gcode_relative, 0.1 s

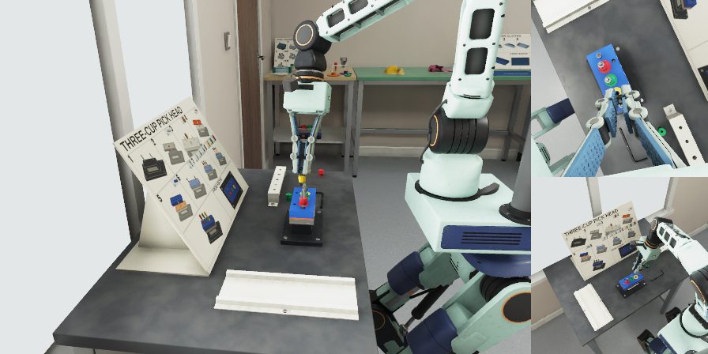R 384 73 996, 7 32 -95, 97 -24 -1, 9. Camera 389 923 1314, 9 -92 -38, -100 -8 -2

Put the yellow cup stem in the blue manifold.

G91 G1 X-0.9 Y1.1 Z-1.0 A0.2 B0.0 C0.5 S0.0
